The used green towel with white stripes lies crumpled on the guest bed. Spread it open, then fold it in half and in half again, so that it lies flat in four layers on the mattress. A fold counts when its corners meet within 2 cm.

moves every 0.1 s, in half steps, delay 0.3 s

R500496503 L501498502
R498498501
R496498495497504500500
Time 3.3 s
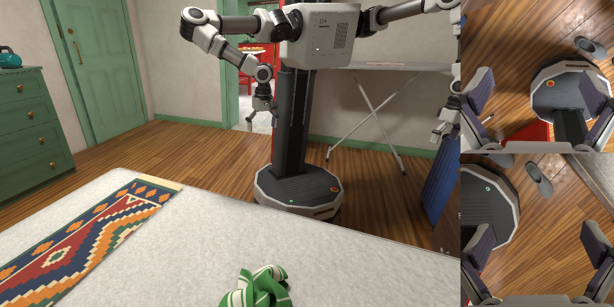C527 R529587475500600500406500466096e466491496 L708601465500600500406500466096e698474495

R493500483493508500500
R489500468488514501500 L500500503
R484500452482518503500
R484498437480522503500
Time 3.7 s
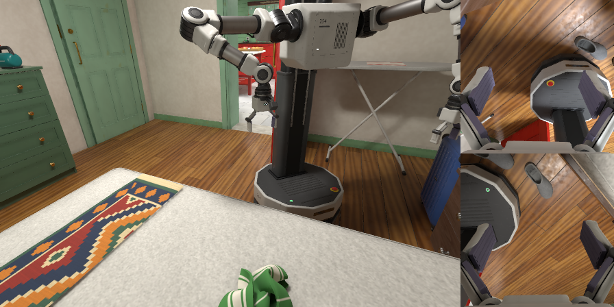C527 R529587474500600499406500467096e466491496 L708601465500600500406500466096e698474495

R481496424474526502500
R479492414470528497500
R478488402465530493500
R480484393463532490500
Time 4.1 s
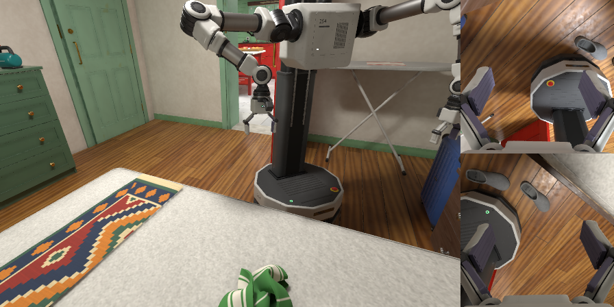C527 R526588463498599488402495480096e468487493 L708601465500600500406500466096e698474495

R484478385462530489500
R491470380461528484500
R498464380463524480500
R505460382467518475500
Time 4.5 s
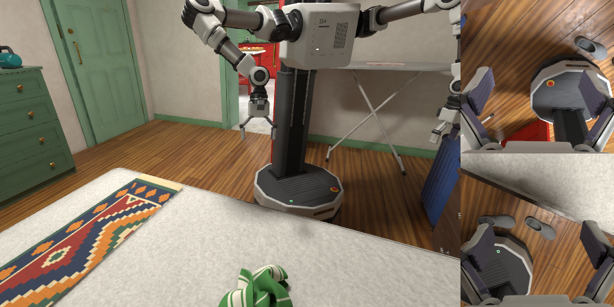C527 R522586443497594467400498502096e471482488 L708601466500600500406500466096e698474495

R514458385471514471500
R523458393477510469500
R532458402485506469500
R537462415493502470500
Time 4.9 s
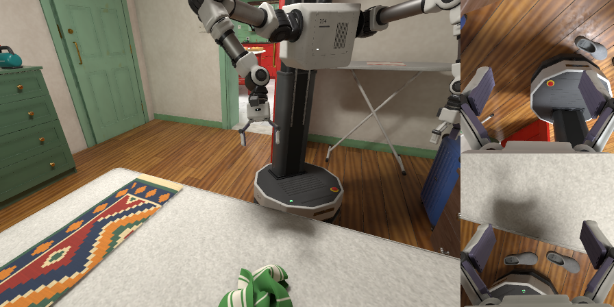C527 R522580419503585447402514515096e480473479 L708601465500600500406500466096e698474495

R541468427501502474500
R541474437510502480500
R538478447517502485500
R533482453521504492500
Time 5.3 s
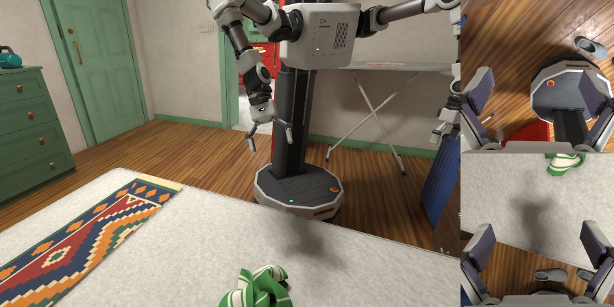C527 R529573400517579441408534518096e492466471 L708601465500600500406500466096e698474495

R525484459523510501500
R518486464523514508500
R513484468522520513500
R508482467520524520500
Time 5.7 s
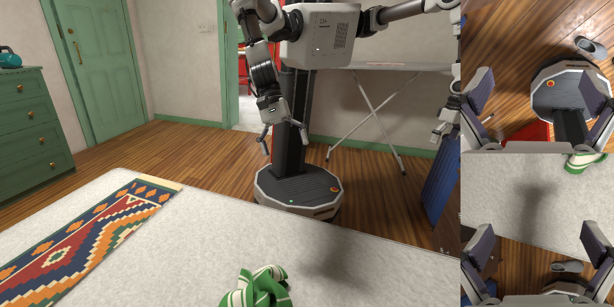C527 R536571389522584450411539525096e507461462 L708601465500600500406500466096e698474495

R503478463513528525500
R500476460507528527500
R499470458500530527500
R500466460496530528500
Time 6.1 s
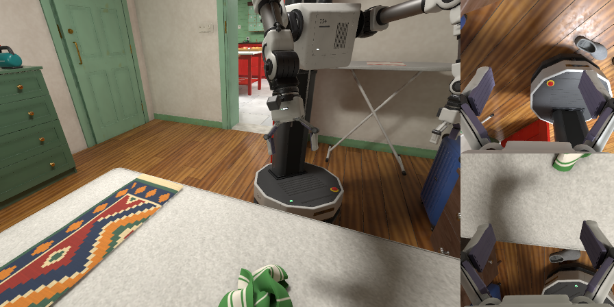C527 R538568382508592461412525541096e522459456 L708601465500600500406500466096e698474495

R502460459490530527500
R504460462486528525500
R507460465484524522500
R507462470483520517500
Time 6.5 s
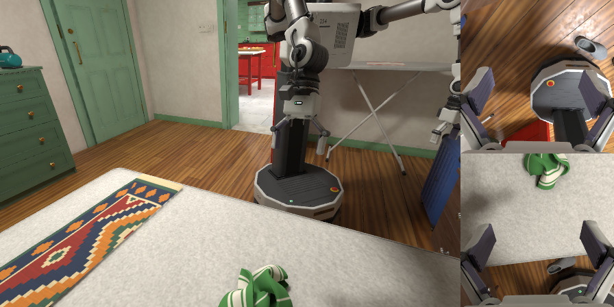C527 R537563373483591462419510558096e536460453 L708601465500600500406500466096e698474495

R508466474483516515500
R506472481487514512500
R507476485489510508500
R504484492492506506500
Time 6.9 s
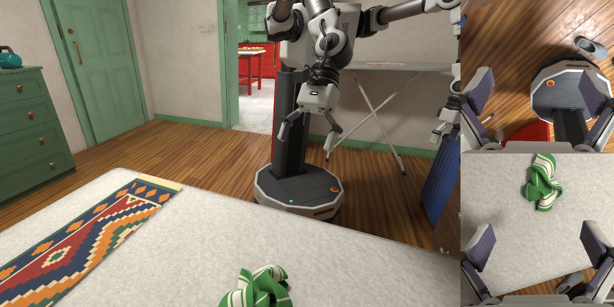C527 R539556366466584457428506569096e547461451 L708601465500600500406500466096e698474495

hold
hold
R501498504
hold
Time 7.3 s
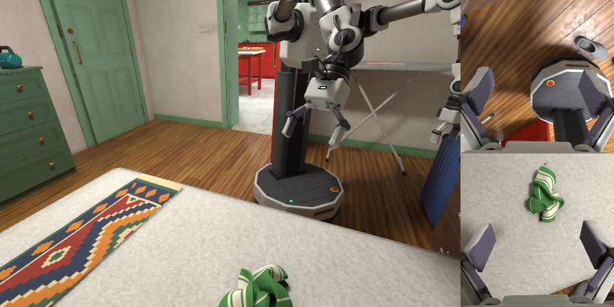C527 R540552362458579454432507573096e551462451 L708601465500600500406500466096e698474495

hold
hold
hold
R499496506
R500494507
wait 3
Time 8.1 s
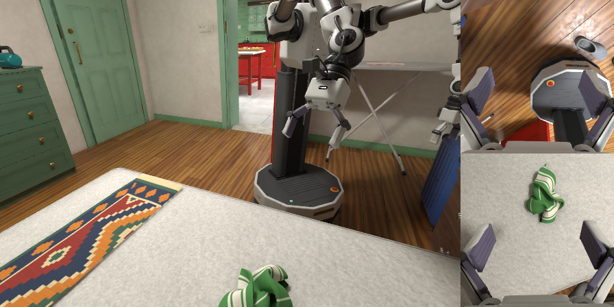C527 R540552363458578454432507573096e551461451 L708601465500600500406500466096e698474495

hold
R501502504 L501502502
R501508504e503520498 L501510502e502518499
R501518504e503530498 L500520503e502526499
R500526503e503538498 L500528503e500534500
R500534503e503544498 L501534502e500540500
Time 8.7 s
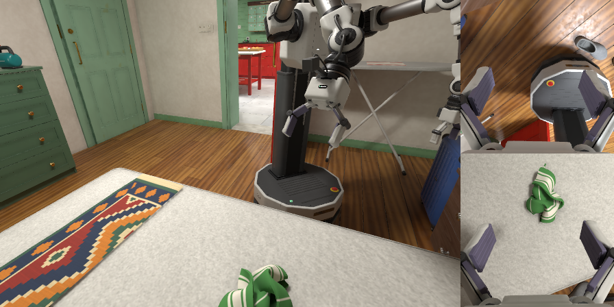C527 R540552363458579454432507573096e551461451 L708601465500600500406500466096e698474495

R500542503e503554498 L501542502e502550499
R501550504e505560496 L500550503e502558499
R501556504e504564495 L500558503e500564497
R501556504e505564494 L500558503e500566497
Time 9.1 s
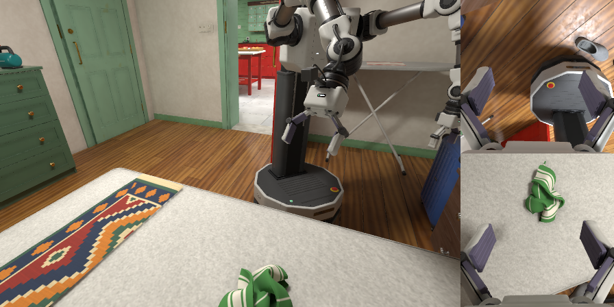C527 R540557363458579454432507573096e551466451 L708607465500600500406500466096e698479495

R501550502e504560495 L501552502e502558499
R501544502e505556496 L500544500e502552499
R500542503e503554498 L501544502e502552499
R501540504e503552498 L501542502e500550500
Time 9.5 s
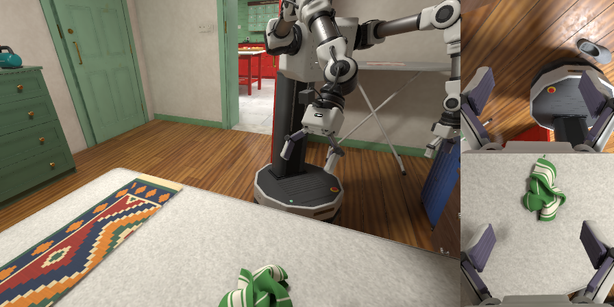C527 R540568363458579454432507573096e552477451 L708618466500600500406500466096e698490494

R501544504e503554498 L501544502e500552500
R501544504e503554498 L500544503e500552500
R500548503e502558496 L500548503e500556497
R500542503e503552498 L500542503e500550500
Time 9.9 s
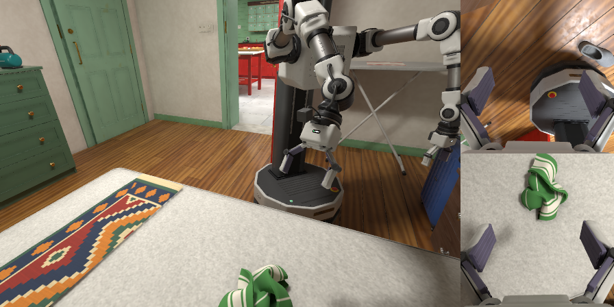C527 R540577363458579454432507573096e552486451 L708627465500600500406500466096e698500494

R500542503e503552498 L500542500e502550499
R501542504e503552498 L501542502e500550500
R500542503e503554498 L501544502e502552499
R500540503e503552498 L501542502e500550500
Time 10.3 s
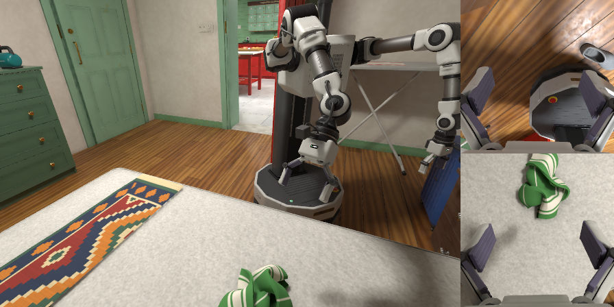C527 R540587363458579454432507573096e552495451 L708636466500600500406500466096e698509494

R500542503e503552498 L498544501e500550500
R501542504e503552498 L500544503e499552498
R501544502e503554498 L500546503e502552499
R501540502e503552498 L501542502e502550499
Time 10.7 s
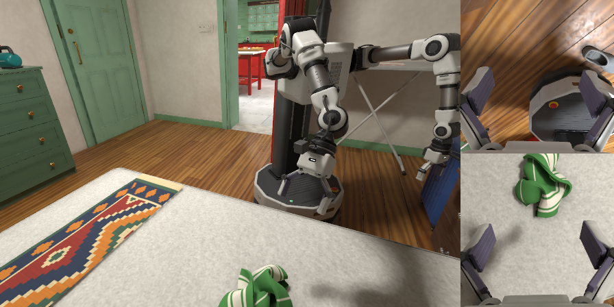C527 R540595363458578454432507573096e552504451 L708645465500600500406500466096e698517494

R500544503e503554498 L501544502e502552499
R501542504e503552498 L500542500e500550500
R501544504e503554498 L500544503e500552500
R500544503e503554498 L498546501e500552500
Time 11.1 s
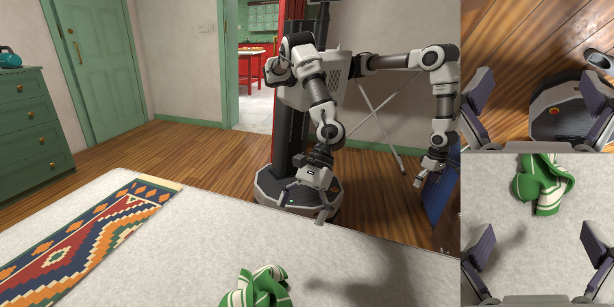C527 R540604363458579454432507573096e552513450 L708654466500600500406500466096e698526494

R500542503e503552498 L501544502e502550499
R500542503e503552498 L500542500e502550499
R501540502e503552498 L501542502e502550499
R501542502e503552498 L500544503e500550500
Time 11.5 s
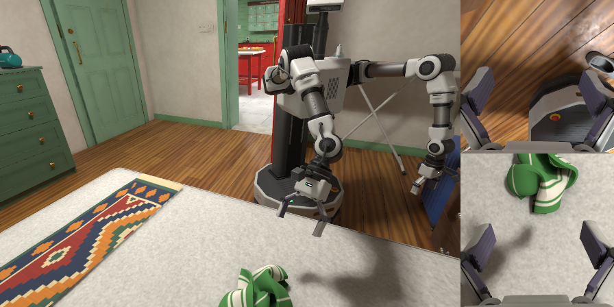C527 R540613363458578454432507573096e552522451 L708663466500600500406500466096e698535494

R500540503e503550498 L500542503e502548499
R500538503e502548499 L500538500e500546500
R500532503e500546500 L500534500e500542500
R500526503e501540502 L501526502e501534502
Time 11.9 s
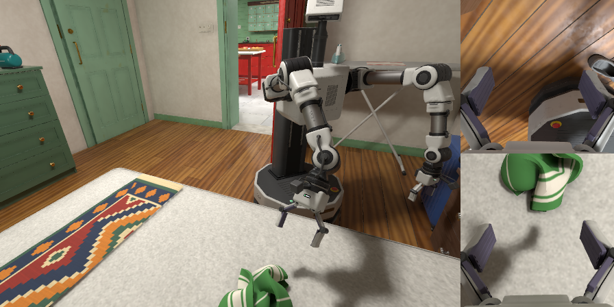C527 R540622363458578454432507573096e552531451 L708671466500600500406500466096e698544494

R501516504e502528499 L500518503
hold
R501500502
hold
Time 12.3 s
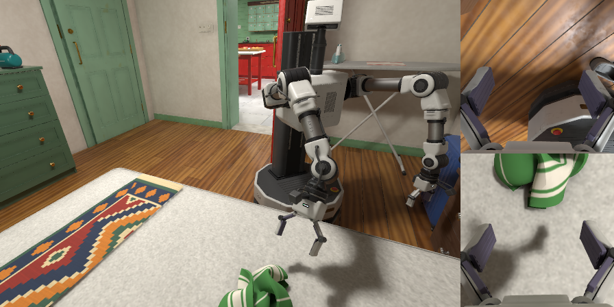C527 R540629363458579454432507573096e551538451 L708678465500600500406500466096e698551495

hold
hold
R488518497499502498480
R474540489495502496460
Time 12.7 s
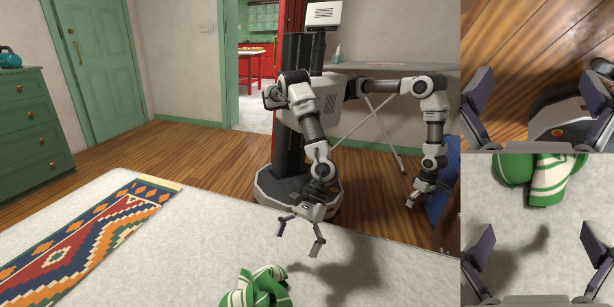C527 R540630363458578454432507573096e551539451 L708679466500600500406500466096e698552495

R467556485495502496500
R467554482495502496500
R473544483
R478538484
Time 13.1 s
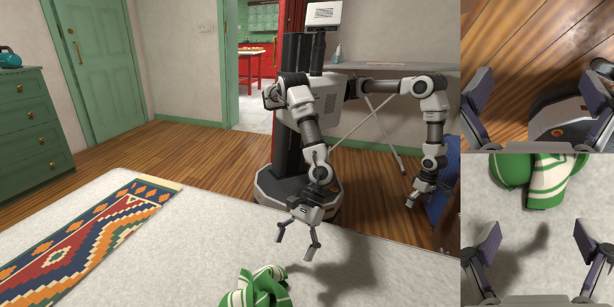C527 R538633362459579454433508574073e550543450 L708679466500600500406500466096e698552495

R483532483
R484530482
R489518488
hold
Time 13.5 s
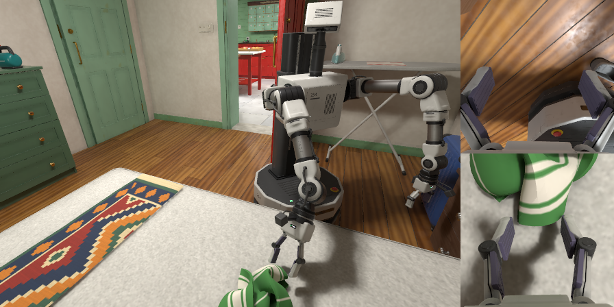C527 R532643358460578453434511574056e548553447 L708679466500600500406500466096e698552495

R500500503
hold
hold
hold
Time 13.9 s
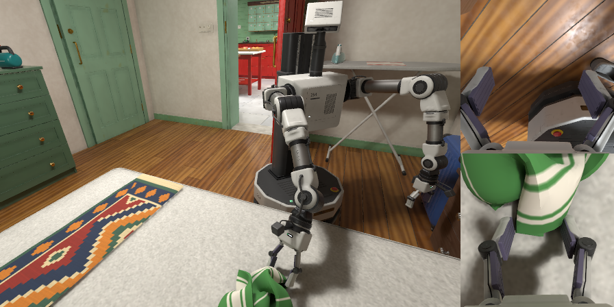C527 R530647355460578453434510574056e548559446 L708679466500600500406500466096e698552495

hold
R499498506499500498490
R499496508499500498490
R498494511500500500490
R497496510500500500490
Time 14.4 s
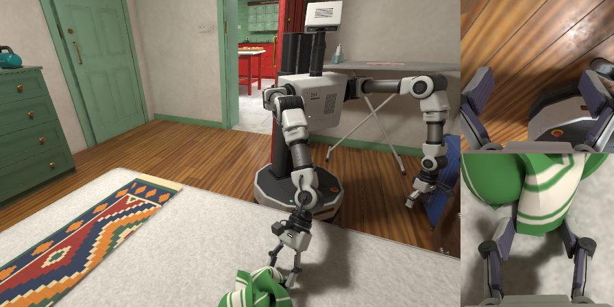C527 R530647355459578453434510574056e548559446 L708679466500600500406500466096e698552495

R497494510500500500490
R496496508498500501490
R498496507498500501490
R499498506500500500490
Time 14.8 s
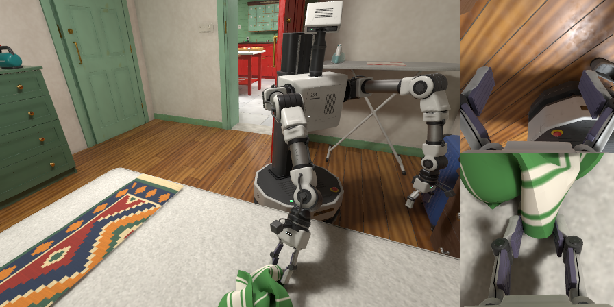C527 R529647357460578453434511574035e547557446 L708680466500600500406500466096e698552495

R500498503500500500490
R500498503500500500491
R500500503500500500491
R500500503500500500493
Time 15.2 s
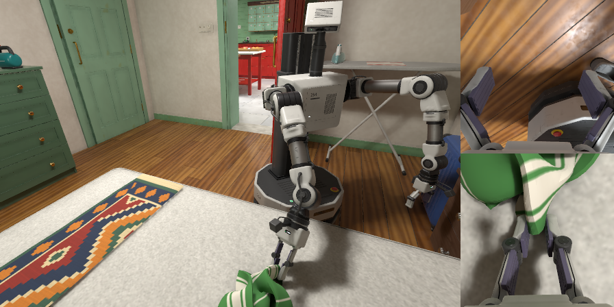C527 R529646357460578452433511574018e547556446 L708679466500600500406500466096e698552495

R501502502500500500494
R501504502500500500495
R501492502502500496500
R501450502505500486500
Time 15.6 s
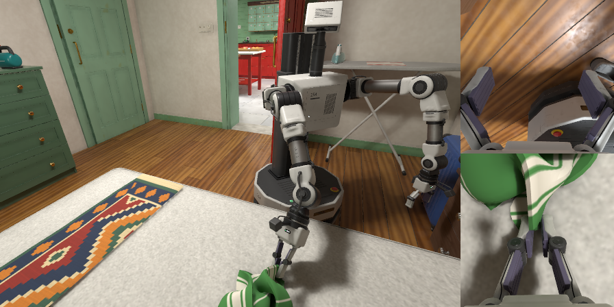C527 R529646357459578452433511574006e547556447 L708679466500600500406500466096e698552495

R503408500509498478500
R504382502510496473500
R505380504511496472500
R507384502514496472500
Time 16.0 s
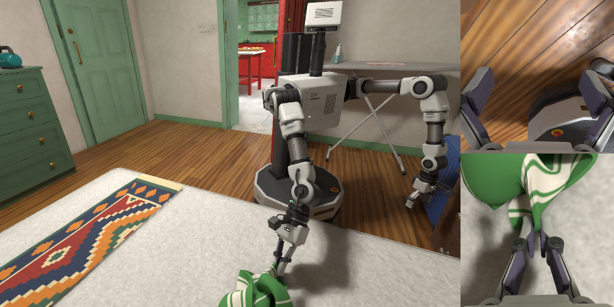C527 R529641357463581454434512574005e546554447 L708680465500600500406500466096e698552495

R510382500511496472500
R514382502505494474500
R518382504499494476500
R524382505495494476500
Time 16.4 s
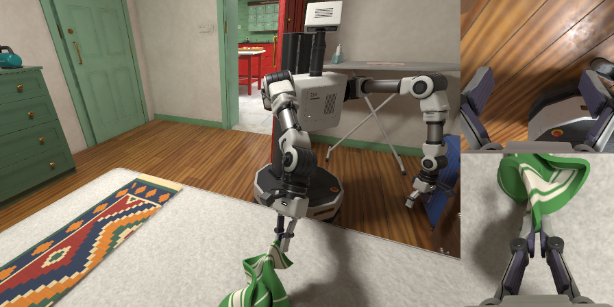C527 R530619357480590460435518574005e539540451 L708679466500600500406500466096e698552495

R526384505492496476500
R528384504489496476500
R528382507489494476500
R528384507491494477500
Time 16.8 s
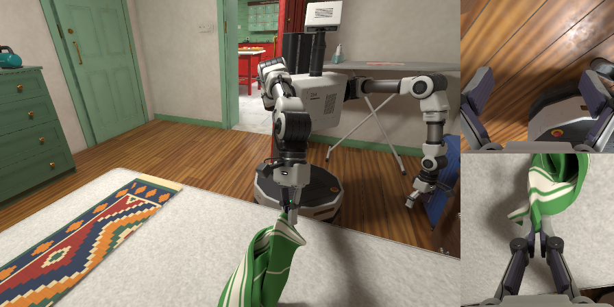C527 R533597357496591459436529571005e535530456 L708679466500600500406500466096e698552495

R528384507492494476500
R529386506492494476500
R528388504489494478500
R526390505484496485500
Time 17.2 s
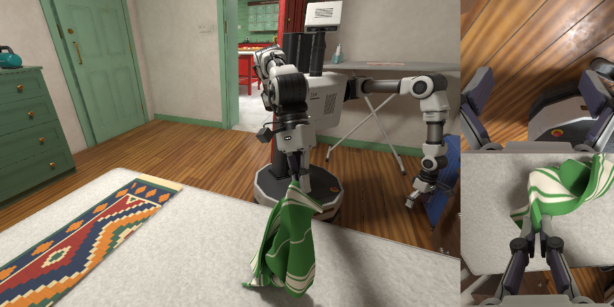C527 R539575358511588454440543567005e532521462 L708679466500600500406500466096e698552495

R525390504479496488500
R524392505477496492500
R524394505477496492500
R524396505478496494500
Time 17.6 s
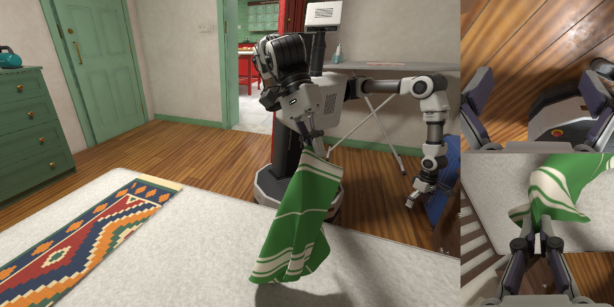C527 R544553358524582448444556561005e532517465 L708680466500600500406500466096e698552495

R521404505479496495500
R512440503486498498500
R505476504
hold
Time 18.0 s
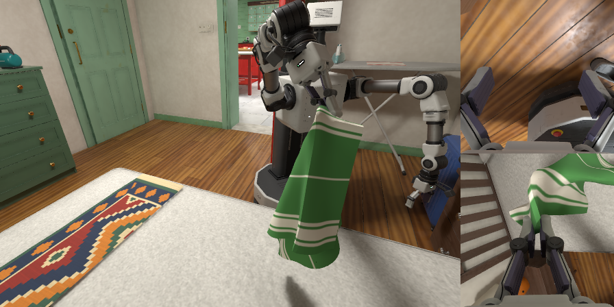C527 R548533359529572437445566551005e532510470 L708679466500600500406500466096e698552495

hold
hold
hold
hold
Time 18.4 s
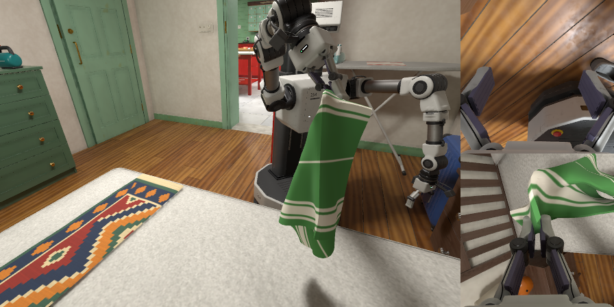C527 R549528359530569434445569548005e533509472 L708680466500600500406500466096e698552495

hold
hold
hold
hold
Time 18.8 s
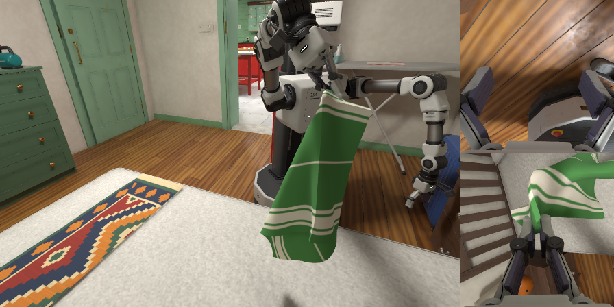C527 R549528359530569434445569548005e533509472 L708679466500600500406500466096e698552495

hold
hold
hold
hold
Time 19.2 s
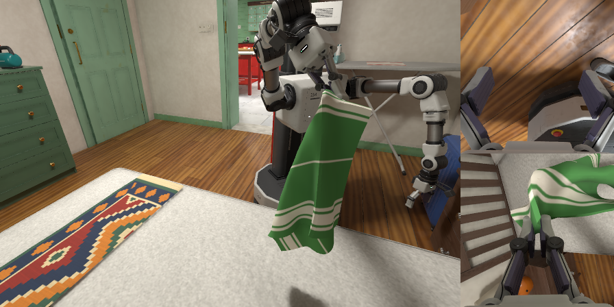C527 R549528359530569434445569548005e533509472 L708679466500600500406500466096e698552495

hold
hold
hold
hold
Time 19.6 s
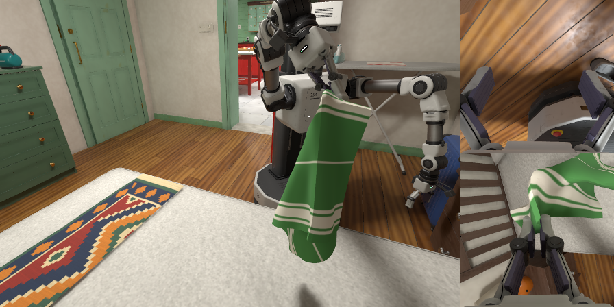C527 R549528359530569434445569548005e533509472 L708679466500600500406500466096e698552495

hold
hold
hold
hold
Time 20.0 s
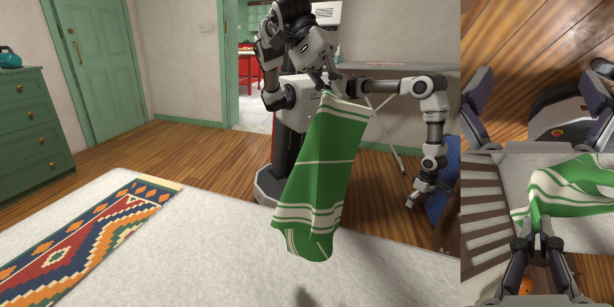C527 R549528359530569434445569548005e533509472 L708679466500600500406500466096e698552495

hold
hold
hold
hold
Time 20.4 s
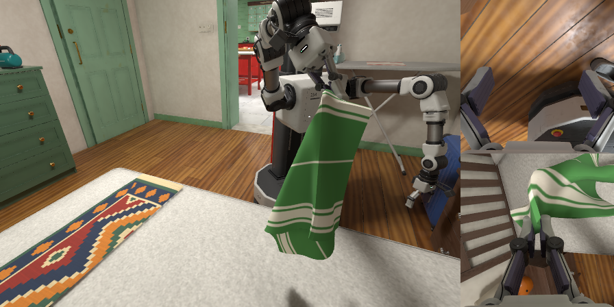C527 R549528359530569434445569548005e533509472 L708679466500600500406500466096e698552495

hold
hold
hold
hold
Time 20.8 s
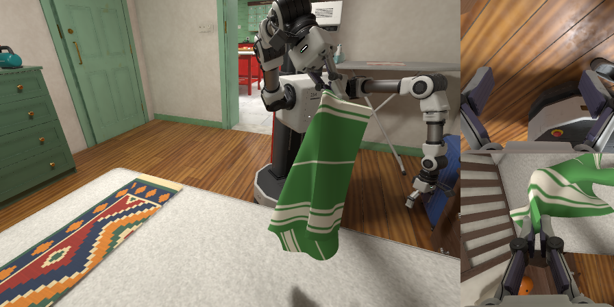C527 R549528359530569434445569548005e533509472 L708679466500600500406500466096e698552495

hold
hold
hold
hold
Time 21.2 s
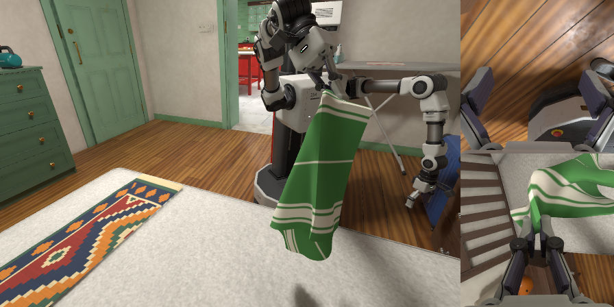C527 R549528359530569434445569548005e533509472 L708679466500600500406500466096e698552495

hold
hold
hold
hold
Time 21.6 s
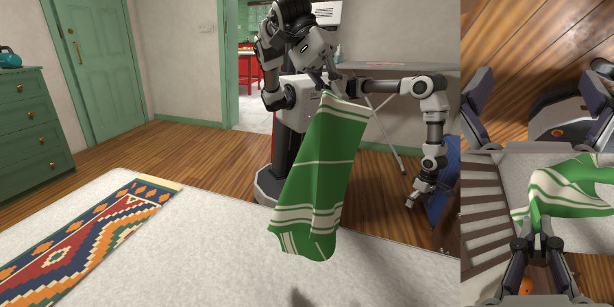C527 R549528359530569434445569548005e533509472 L708679466500600500406500466096e698552495

hold
hold
hold
hold
